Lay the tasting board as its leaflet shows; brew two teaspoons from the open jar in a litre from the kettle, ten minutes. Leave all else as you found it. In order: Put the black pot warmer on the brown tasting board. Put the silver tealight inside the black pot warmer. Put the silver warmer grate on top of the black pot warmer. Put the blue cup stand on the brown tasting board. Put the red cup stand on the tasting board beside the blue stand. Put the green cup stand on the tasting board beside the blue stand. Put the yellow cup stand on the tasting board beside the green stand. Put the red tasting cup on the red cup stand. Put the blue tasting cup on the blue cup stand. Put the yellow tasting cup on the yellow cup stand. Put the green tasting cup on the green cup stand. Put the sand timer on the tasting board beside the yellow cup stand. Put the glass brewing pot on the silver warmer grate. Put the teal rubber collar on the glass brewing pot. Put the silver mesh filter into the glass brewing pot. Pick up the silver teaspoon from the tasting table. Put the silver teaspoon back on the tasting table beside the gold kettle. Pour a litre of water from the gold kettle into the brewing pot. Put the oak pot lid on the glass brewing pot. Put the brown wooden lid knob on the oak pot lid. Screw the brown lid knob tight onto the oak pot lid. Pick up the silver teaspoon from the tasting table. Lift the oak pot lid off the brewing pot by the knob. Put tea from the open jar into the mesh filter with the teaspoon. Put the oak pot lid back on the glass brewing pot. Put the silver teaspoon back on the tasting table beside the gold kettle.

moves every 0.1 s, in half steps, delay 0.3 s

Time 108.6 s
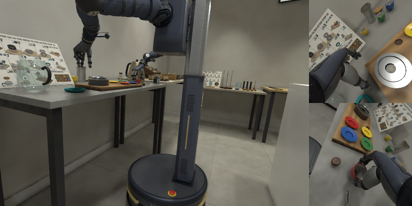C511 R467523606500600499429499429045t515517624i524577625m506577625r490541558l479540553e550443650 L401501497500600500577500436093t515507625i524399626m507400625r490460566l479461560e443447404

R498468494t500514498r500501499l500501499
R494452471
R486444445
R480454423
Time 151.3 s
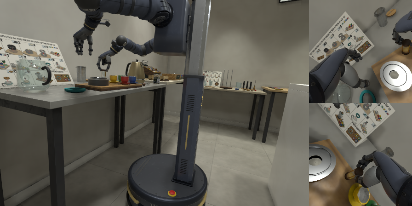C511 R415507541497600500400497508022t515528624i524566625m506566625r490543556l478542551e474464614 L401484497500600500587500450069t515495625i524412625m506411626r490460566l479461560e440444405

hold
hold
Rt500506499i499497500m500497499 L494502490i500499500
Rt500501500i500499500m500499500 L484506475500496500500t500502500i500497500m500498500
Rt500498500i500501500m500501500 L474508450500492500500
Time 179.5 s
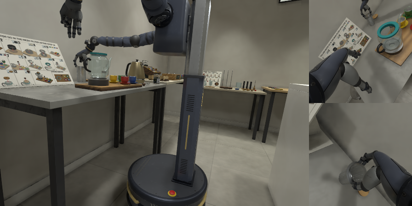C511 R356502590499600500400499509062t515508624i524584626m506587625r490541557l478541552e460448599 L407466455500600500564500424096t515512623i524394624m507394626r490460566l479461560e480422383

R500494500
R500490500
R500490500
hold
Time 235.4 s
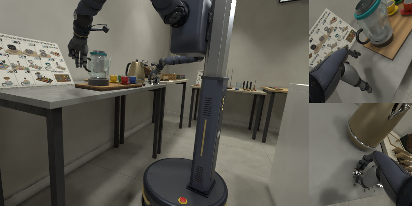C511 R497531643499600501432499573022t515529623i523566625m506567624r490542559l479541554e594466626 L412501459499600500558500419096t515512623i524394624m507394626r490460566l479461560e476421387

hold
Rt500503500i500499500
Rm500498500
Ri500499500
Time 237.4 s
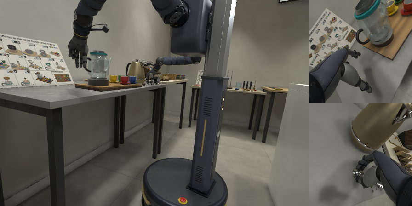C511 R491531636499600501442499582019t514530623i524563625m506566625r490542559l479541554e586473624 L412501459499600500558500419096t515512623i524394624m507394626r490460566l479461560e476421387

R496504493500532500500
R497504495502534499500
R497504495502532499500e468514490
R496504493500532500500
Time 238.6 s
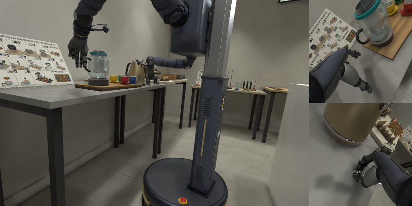C511 R487531631499600502507498600019t514530623i524563625m506566625r490542559l479541554e567484615 L412501459499600500558500419096t515512623i524394624m507394626r490460566l479461560e476421387

R494504494500530500500
R495504496500528500500e471504488
R498504497500522500500
R498504497500514500500
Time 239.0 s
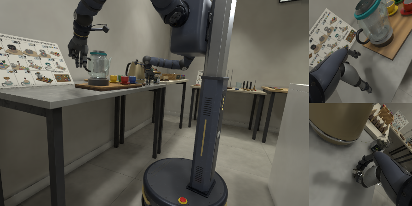C511 R487531630500600501531499595019t514530623i524563625m506566625r490542559l479541554e560487611 L412501459499600500558500419096t515512623i524394624m507394626r490460566l479461560e476421387

R499504498500508500500
hold
hold
hold
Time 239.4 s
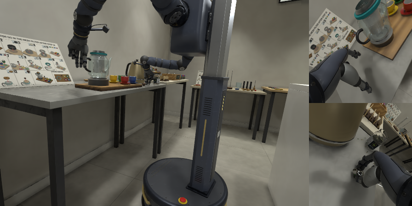C511 R486531630500600501542499591019t514530623i524563625m506566625r490542559l479541554e556487610 L412501459499600500558500419096t515512623i524394624m507394626r490460566l479461560e476421387

hold
hold
R500500500
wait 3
R500502500 L505494490500496500500
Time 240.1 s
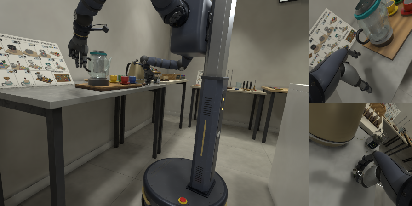C511 R486531630500600501542499591019t514530623i524563625m506566625r490542559l479541554e556487610 L412501459499600500558500419096t515512623i524394624m507394626r490460566l479461560e476421387

Rt501501500i500501500m500499500r500500501l501499501 L512490474500492500500
R500502500t501496500i500505500m500503500r500498503l501499504 L521488451500488500500
R500498500t500492501i500508500m500506500r500499507l500500503 L529490434500482500500
R500488500t500491501i500507500m500506500l500500503 L532492423500476500500
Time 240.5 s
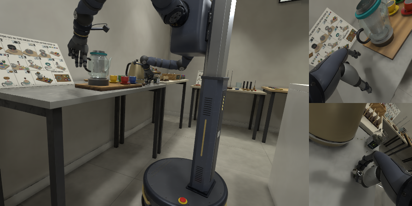C511 R486531630500600501542499591019t514530623i524563625m506566625r490542559l479541554e556487610 L412500457499600500560500420096t515512623i524394624m507394626r490460566l479461560e477420387

R500476500500498500500e499482517 L536496418500474500500
R503466498500484500500l500500502e511474529 L537500416502472499500
R507462496499470498500l500499501 L535502417501472497500
R508468495499454498500t501500500l500499501 L533506420499476498500
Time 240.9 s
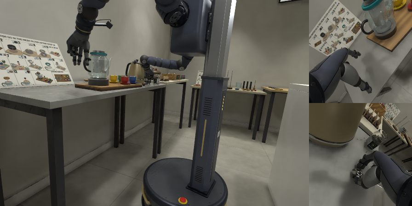C511 R486528630500600501542499591035t515522624i524572625m506572625r490540566l479540558e556486611 L420498440499600500573501432096t515512623i524394624m507394626r490460566l479461560e492409384

R508480495500440500500 L531510429500480500500
R508486495500434500500t500501500l500500501 L523510446500486500500
R510486494499434498500 L514510465499490498500
R510484494497434499500e564460531 L507506484
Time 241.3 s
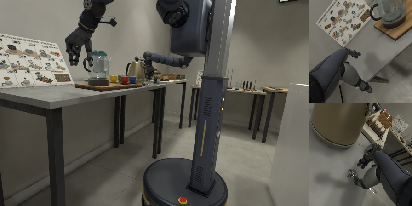C511 R488521629500600502509498600036t515521624i524572625m506572625r490540566l479539559e565481618 L427500423500600501584500446096t515512623i524394624m507394626r490460566l479461560e506405382

R509486492497434499500e565456528
R511488491498436501500 L500500500
R512488490497436499500
R512488490498436497500
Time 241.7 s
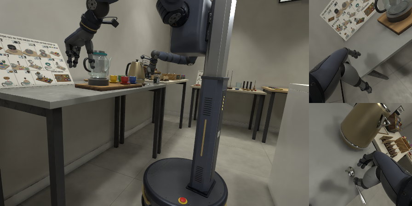C511 R490518627501600501459499591035t515522624i524572625m506572625r490540566l479539560e579473624 L429501418500600500587500450096t515512623i524394624m507394626r490460566l479461560e508405382

R511490488498436494500
R510494486496436490500 L500500500
R510494489497436488500
R511494488500436488500
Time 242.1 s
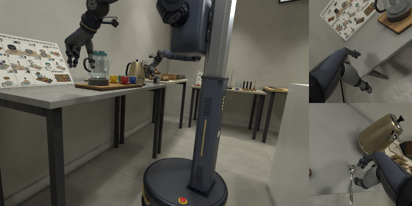C511 R492516625503600501425501566035t515522624i524572625m506572625r490540566l479539560e588467627 L429501418500600500587500450096t515512623i524394624m507394626r490460566l479461560e508405382

R512494485500436488500
R514496484497436488500
R513498483497436488500
R511500484499434487500
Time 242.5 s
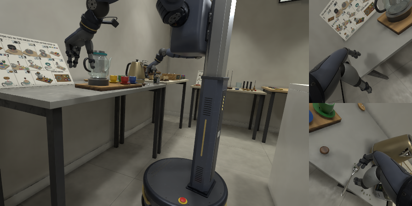C511 R495515621512599504402511517035t515522624i524572625m506572625r490540566l479539560e593458629 L429501418500600500587500450096t515512623i524394624m507394626r490460566l479461560e508405382

R511500484499434487500
R511504484499436487500
R514508484500438486500e470498505
R511510484505442478500
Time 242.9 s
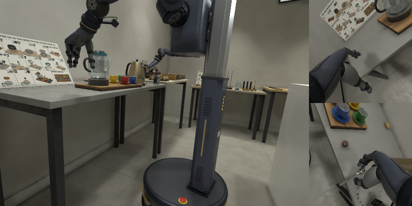C511 R498514618518598510407521468035t515522624i524572625m506572625r490540566l479539560e590457630 L429501418500600500587500450096t515512623i524394624m507394626r490460566l479461560e508405382

R511514484513448468500
R510520482519454459500
R508522483523458457500
R508526483524460459500
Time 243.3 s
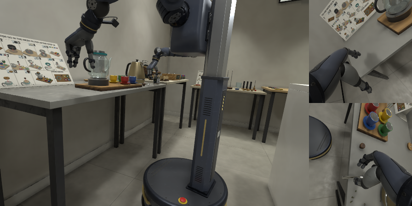C511 R502517615527593524435536434035t515522624i524572625m506572625r490540566l479539560e580458631 L429501418500600500587500450096t515512623i524394624m507394626r490460566l479461560e508405382

R510528486522462460500
R508522490517472470500
R503514493512482481500
hold
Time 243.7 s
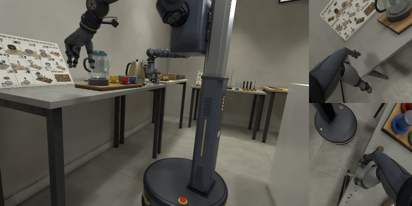C511 R504521612541578547468561427035t515522624i524572625m506572625r490540566l479539560e566460629 L429501418500600500587500450096t515512623i524394624m507394626r490460566l479461560e508405382

hold
R503500501500500500500
hold
R500500500
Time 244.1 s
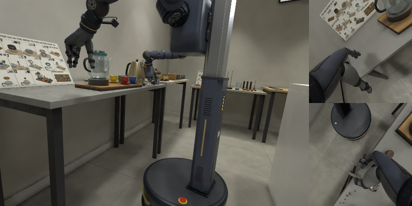C511 R505523612545569557484569429035t515522624i524572625m506572625r490540566l479539560e557462627 L429501418501600500587500450096t515512623i524394624m507394626r490460566l479461560e508405382

hold
R501500502t500502500m500499500
R503502505498500501500t501508499i500497500m500497499r500500499l500500499
R507506512496500500500t500505500i500496500m500495500r499500500l501500500
R513510520492502503500t500504500
R514510519492502503500t499502500i500496500m500496500
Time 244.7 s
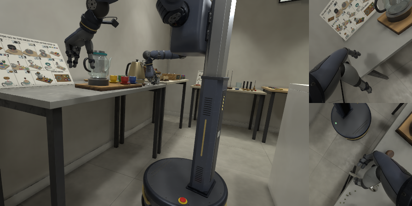C511 R505523612544569557485569429034t515523624i524572625m506572625r490540566l479539560e558462627 L429501418501600500587500450096t515512623i524394624m507394626r490460566l479461560e508405382

R511510514i500496500m500496500
R506512510t500501500i500501500m500499500
R505512508t501506499i500499500m500498500r500500499l500500499
R507512507t500502500m500499500r501500500l500499500
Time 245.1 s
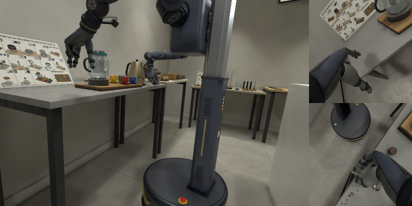C511 R507525615544572554483565426024t515528624i524568625m506567625r490540566l479539560e561462628 L429501418500600500587500450096t515512623i524394624m507394626r490460566l479461560e508405382

R508512509t501507498i499495499m500496499r500500498l500500498
R507510507t500497500i500498500m500500501r500500501l500500501
R505506504t500497501m500501501r500500501
R501504502r500500501l500500501
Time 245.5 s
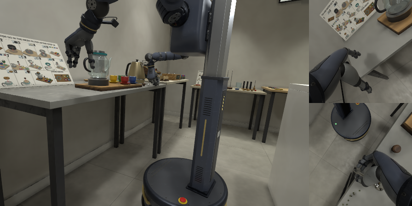C511 R509528617544572553483565426018t515532624i524565625m506564625r490540566l479539559e563462628 L429501418500600500587500450096t515512623i524394624m507394626r490460566l479461560e508405382

Rm500501500
R500500500m500501500
Rt500505500i500497500m500496500
Ri500496500m500495500
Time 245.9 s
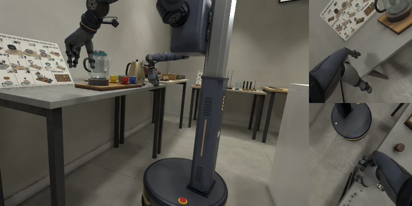C511 R510529618544572553483565426019t515529624i524564625m506564626r490540566l478539560e564463628 L429501418500600500587500450096t515512623i524394624m507394626r490460566l479461560e508405382

R501500502i500496500
Rt500505499i500498500m500498499
Rt501510497i499496499m500496498r500500497l501500497
Rt501514495i499494498m500493497
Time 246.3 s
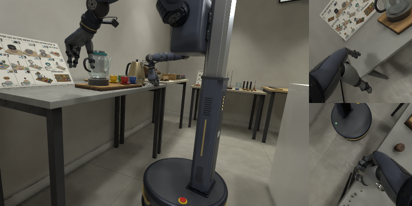C511 R510529618544572554483565426011t515534624i524560625m506560625r490540566l478539560e564463628 L429501418500600500587500450096t515512623i524394624m507394626r490460566l479461560e508405382

R500502500t501514495i499494498r500500497
Ri499495499m499495498r500500497l501501497
Rt501507497i499495498
Rt501507497i499494498m499495498r500500497
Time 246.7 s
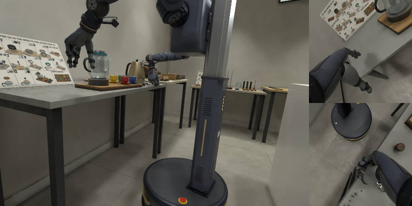C511 R510529618544572554483565426000t516543622i523556624m506556624r490540563l479539557e564463628 L429501418500600500587500450096t515512623i524394624m507394626r490460566l479461560e508405382

Rr500500497l500500498
Rt501508497m500495498l500500498
Rr500501497l500500498
Rl500501498
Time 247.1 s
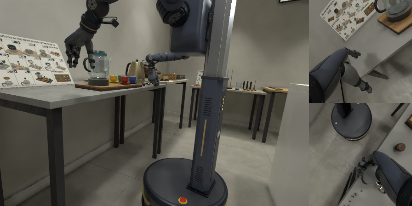C511 R510530618544572554483565426000t516544621i523556624m506555624r490540560l479540554e564463628 L429501418500600500587500450096t515512623i524394624m507394626r490460566l479461560e508405382

R500498500
R500496500
R501494502r499501499l500501499
R501492502
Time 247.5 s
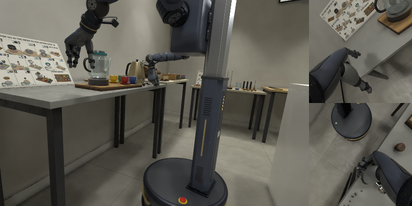C511 R510530618544572554483565426000t516544622i523556624m506555624r490541557l479541552e564463628 L429501418500600500587500450096t515512623i524394624m507394626r490460566l479461560e508405382

R500492500
R499490498t500508497r500502499
R500486500
R500484500
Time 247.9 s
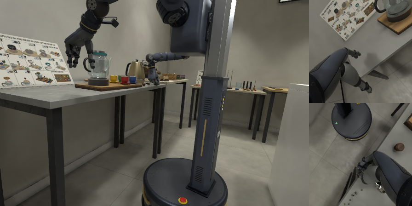C511 R510528619544572554483565426000t516543622i523555624m506555624r490542556l478542551e564462628 L429501418500600500587500450096t515512623i524394624m507394626r490460566l479461560e508405382

R500482500
R500482500
R500482500
R500484500
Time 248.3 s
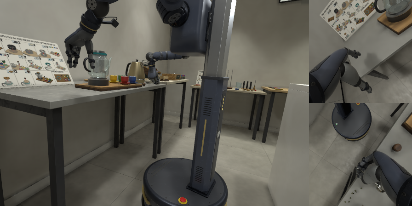C511 R510525618544572553483565426000t515543622i523555624m506555624r490543556l478542551e565461629 L429501418500600500587500450096t515512623i524394624m507394626r490460566l479461560e508405382

R501486502
hold
R500498500
hold
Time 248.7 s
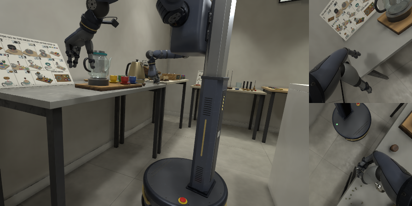C511 R510521619544572554483565426000t515543622i523555624m506555624r490543556l478542551e565460629 L429501418500600500587500450096t515512623i524394624m507394626r490460566l479461560e508405382

hold
R500494500498504504500
R501488502493508507500
R505482504489514512500
R506474506484518515500
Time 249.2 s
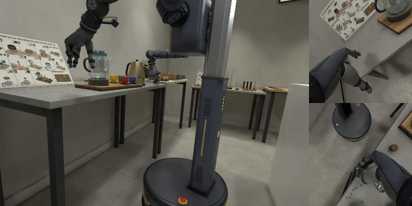C511 R510521619544572553483565426000t515543622i523555624m506555624r490543556l478542551e565459630 L429501418500600500587500450096t515512623i524394624m507394626r490460566l479461560e508405382

R506470506481522519500e547480511
R506470506481524519500e549478510
R506470506481524519500
R506470506480522520500
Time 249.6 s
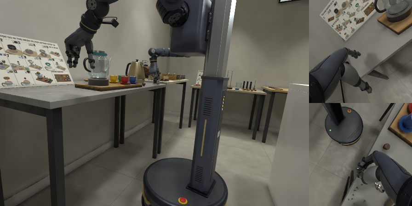C511 R511516619541583538465553423000t515543622i523555624m506555624r490543556l478542551e573456632 L429501418501600500587500450096t515512623i524394624m507394626r490460566l479461560e508405382

R507470507480522520500
R507470507478524518500
R507470507480524517500
R508472509481522519500t501508497
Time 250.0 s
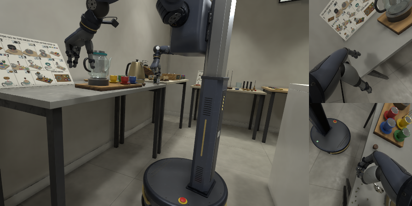C511 R511510619534592520447537423000t515544622i523555624m506555624r490543556l478542551e582454632 L429501418501600500587500450096t515512623i524394624m507394626r490460566l479461560e508405382

R506474510480522520500m500497499
R500500500502500499500t500494504i501502502m501501503r500497511l501497509
Rt500495503i501500501m501499502
R495506496504494495500t500497502i501498501m500497501
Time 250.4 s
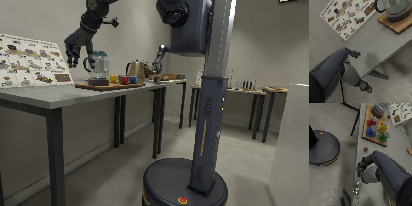C511 R512504620522597501431517430000t515546621i523554624m506553623r490543556l478542551e593450632 L429501418500600500587500450096t515512623i524394624m507394626r490460566l479461560e508405382

Rt500501501i500496500r500500502
Ri500496500
Rt500506498i499498499m500496498r500500499
Rt501513495i498495498m499493497r500500497l500500498
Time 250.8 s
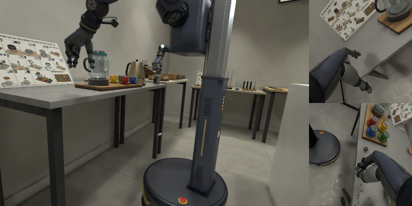C511 R512505620525597504433520429000t515541624i524553625m506552625r490540566l479539559e593450632 L429501418501600500587500450096t515512623i524394624m507394626r490460566l479461560e508405382

Rt502518493i498493497m499491496l501500497
Rr500500497
R500500500m500492496r500500497l501501497
Rr500500497
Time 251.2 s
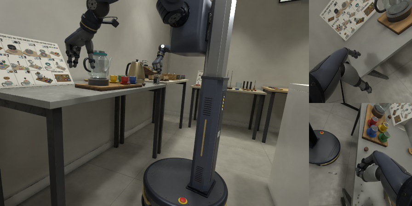C511 R512505620525597504433520429000t515544624i523552625m506550625r490540564l479539558e593450632 L429501418500600500587500450096t515512623i524394624m507394626r490460566l479461560e508405382

Rr500500497l500500498
Rt501514494m499493496r500501497l500500498
Rl500500498
Rr500501498l500501498
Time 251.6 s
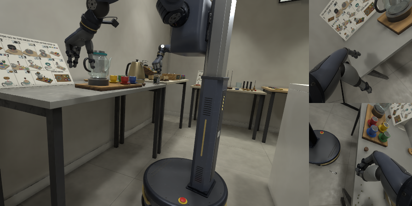C511 R512505620525597504433520429000t516545624i524552625m507550625r490540561l479540555e592451632 L429501418500600500587500450096t515512623i524394624m507394626r490460566l479461560e508405382

Rt501515494i498492497r500501498
Rl500501499
R506502494t501512495i498494498m499494497r500501498l500501499 L507500496500498500500
R516502485t501513494i498493497m499493496l500501499 L518500491500496500500
R536506470499498503500t501512495i498494497m499495497r499501500 L540502482500492500500
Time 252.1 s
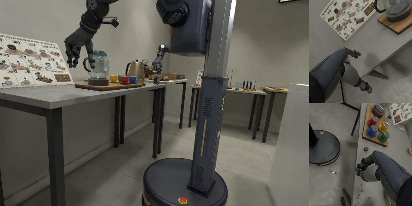C511 R512505620525597504433520429000t516545624i524552625m506550625r490541558l479540552e592451632 L429501418500600500587500450096t515512623i524394624m507394626r490460566l479461560e508405382

R557510452499496506500t500504498i499498499m500499499r500498502l500500503 L564502469500488500500
R573520440498496508500t500495500i500504500m501506500r500499505l501498507 L577502461501484502500
R577532438498496508500t500492500i500505500m501507500r500498509l500499505 L581504461501484502500
R567550441498496508500t500491501i501506500m500508500 L569504466500486500500
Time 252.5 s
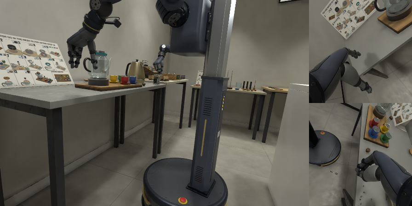C511 R516505617524597504433519428000t515545624i523552625m506550625r490542556l478541551e597449631 L434501416501600500588499453096t515512623i524394624m507394626r490460566l479461560e512403383

R552568451497496507500l500500502 L546504478499490498500
R537584465497494507500t500495501i500504501m500504501 L523502488499494498500
R521596477498494508500i500502500
R512602485498496508500t500497500i500503500m500503500 L502500499
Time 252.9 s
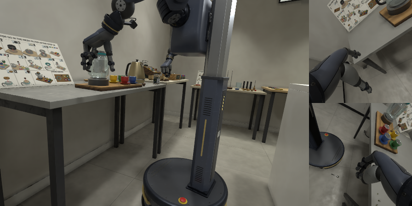C511 R532513604518598504434515426004t515538624i523557625m506557625r490540565l478540557e612443627 L450502408499600500593501464096t515512623i524394624m507394626r490460566l479461560e530402385

R506602491497496507500m500502500l500499501
R504602495499496506500t500497500i500503500m500502500e474548500 L500500500
R501604494500496507500t500498500
R500602496500496507500t500498500i500502500m500502500l501500500
